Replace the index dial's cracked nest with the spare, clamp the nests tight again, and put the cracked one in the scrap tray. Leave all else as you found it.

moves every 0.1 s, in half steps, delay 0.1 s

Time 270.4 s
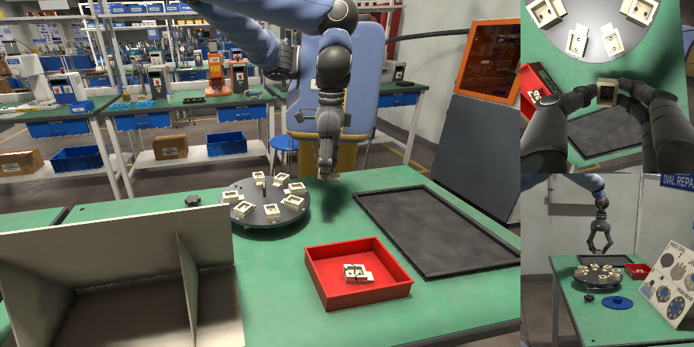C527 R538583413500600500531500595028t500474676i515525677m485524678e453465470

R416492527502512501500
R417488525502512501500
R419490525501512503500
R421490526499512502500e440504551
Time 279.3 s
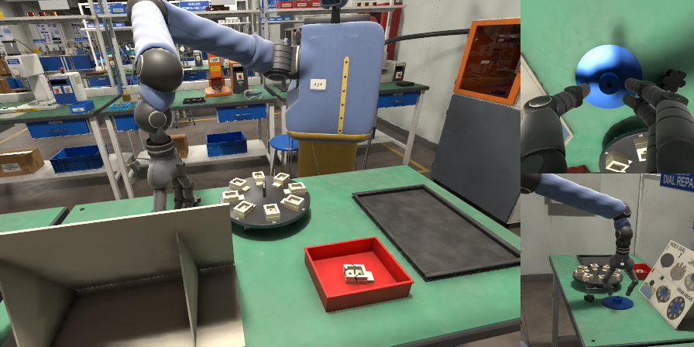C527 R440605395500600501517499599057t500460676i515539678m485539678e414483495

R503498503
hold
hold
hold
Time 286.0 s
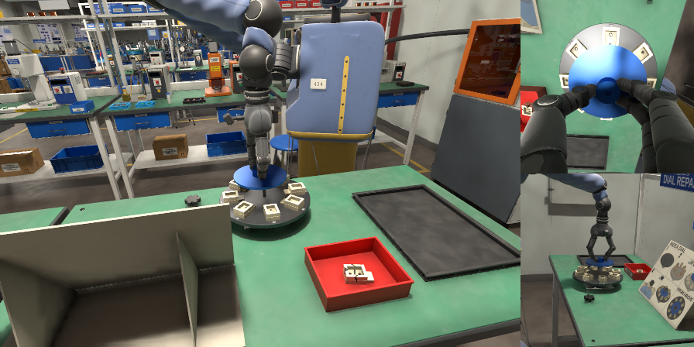C527 R497582414499600500484500599030t500472676i515524677m485524677e426465492

R507496504
hold
hold
hold
hold
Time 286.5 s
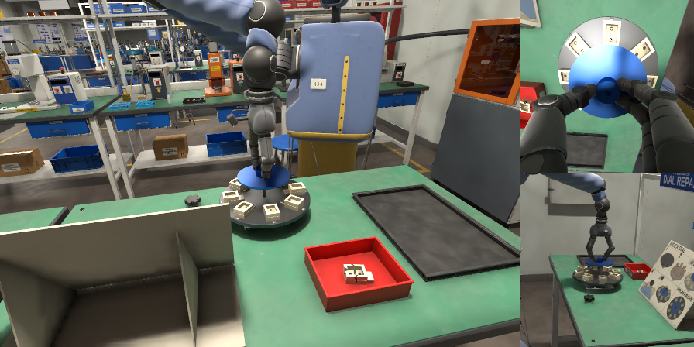C527 R498582415500600500482500598030t500472676i515524677m485524677e426466491

hold
R503500503
R503502503
R503504503
R503502503
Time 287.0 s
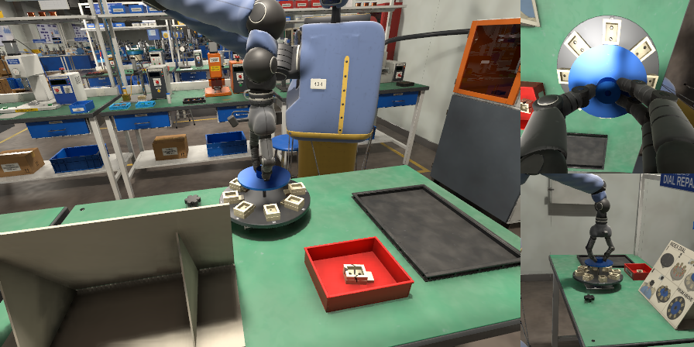C527 R498583415500600500482500598030t500472676i515524677m485524677e426466491

R503502503
R504500501
R504502501
R504502501
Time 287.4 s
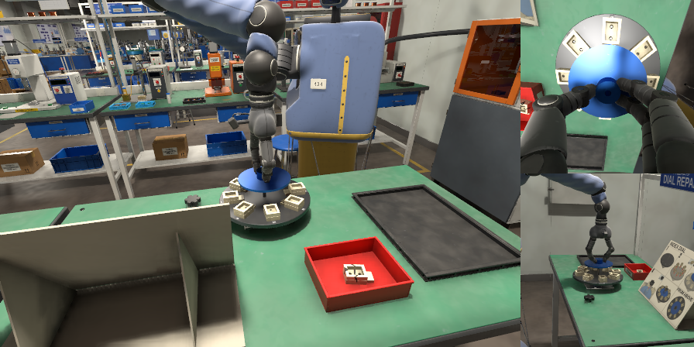C527 R499584415500600500482500598030t500472676i515524677m485524677e426467491

R501504503
R501504503
R501504503
R501506503
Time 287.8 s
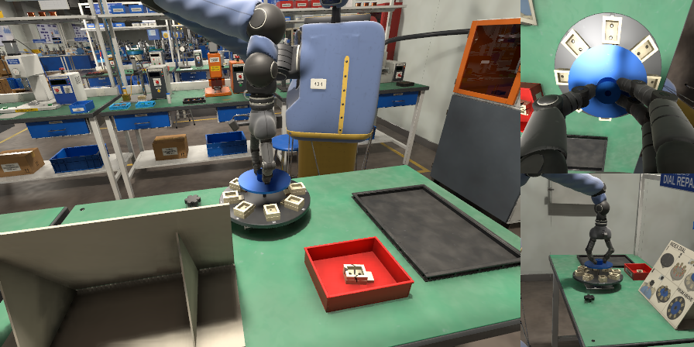C527 R499585415500600500482500598030t500472676i515524677m485524677e426468490

R502496501
hold
hold
hold
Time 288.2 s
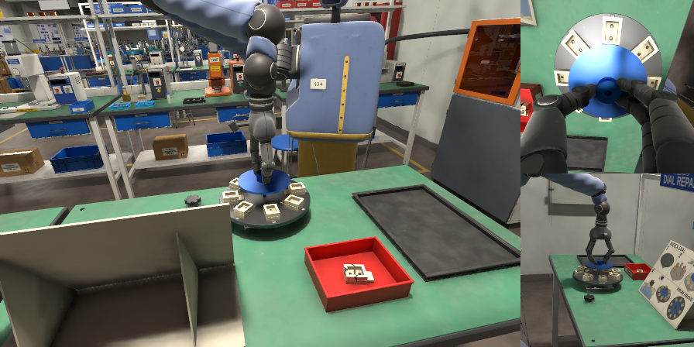C527 R498586415500600500482500598030t500472676i515524677m485524677e426468490

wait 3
R501494503
hold
R501498503
R501500503
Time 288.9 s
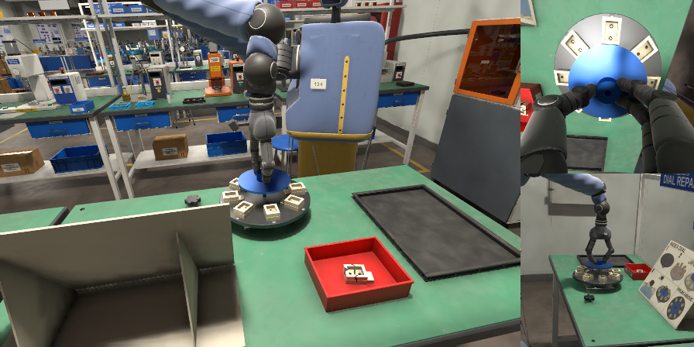C527 R498585415500600500482500598030t500472676i515524677m485524677e426468490

R499500502
R500500500
R502500501
R501500503
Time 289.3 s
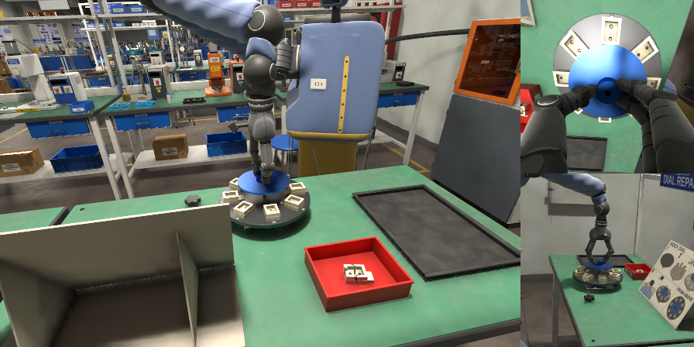C527 R498587415500600500482500598030t500472676i515524677m485524677e425469490

R501498503
R502498501
R504502501
R503504503
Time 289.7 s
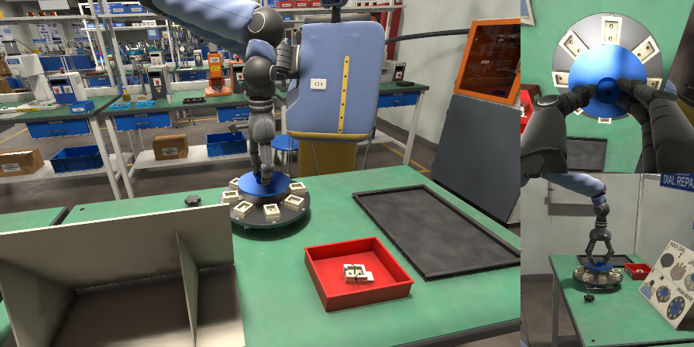C527 R498587415500600500482500598030t500472676i515524677m485524677e425469490

R501504503
R501504503
R503504503
R503506503
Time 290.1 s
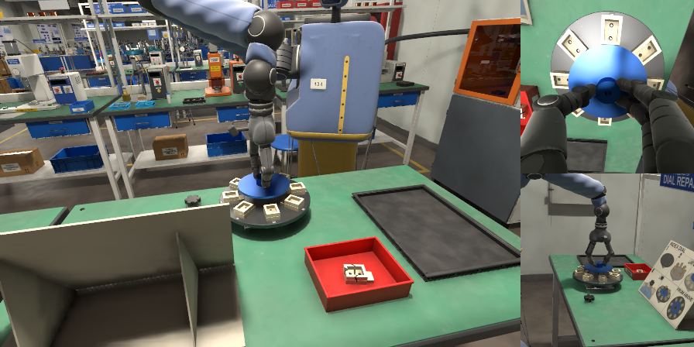C527 R498589415500600500482500598030t500472676i515524677m485524677e425470489

R503506503
R503506503
R503506503
R503506503
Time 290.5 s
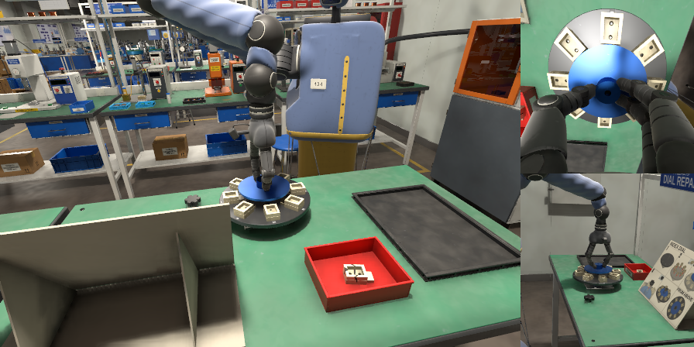C527 R498591415500600500482500598030t500471676i515524677m485524677e425471489

R503506503
R503506503
R503506503
R503504503
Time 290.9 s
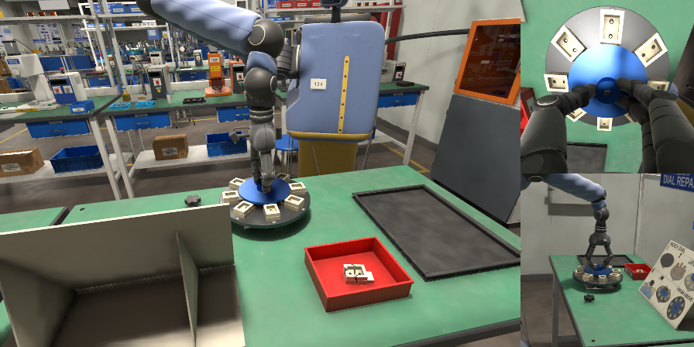C527 R498593415500600500482500598030t500471676i515524677m485523677e425473488

R503502503
R501500503
R501500503
R502500501
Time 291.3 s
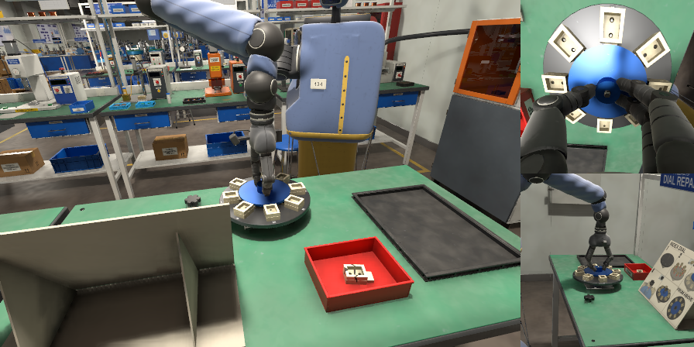C527 R498595415500600500482500598030t500471676i515524677m485523677e425474488

R504500501
R504500501
R502500501
R501500503
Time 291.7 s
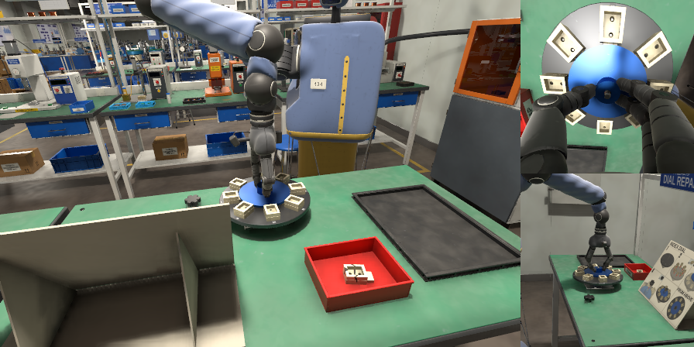C527 R498596415500600500482500598030t500471676i515524677m485523677e425474487

R501500503
R504500501i500481494
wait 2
Rt500516495i500488497m500488496
R501496503t500503499i500498499m500498499
Rt500499500i500501500m500501500
Rt500498500i500502500m500502500
